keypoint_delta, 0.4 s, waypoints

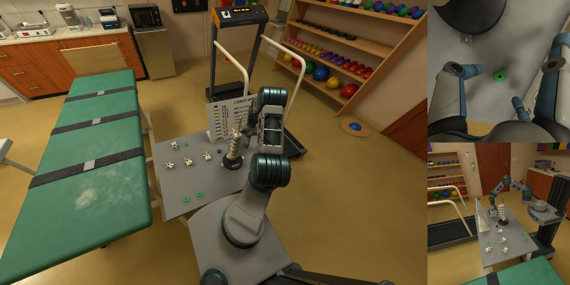R 240 806 657, 0 100 0, 17 0 98, 90, tips 0 -53 157, 124 0 138, 0 56 158, -124 0 138. Base. Head -22 52. Camera 858, 0 78 62, 100 0 0

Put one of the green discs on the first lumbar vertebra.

R499504500506501536493501464t500520472i500500500m500480476r500500499 B500500500
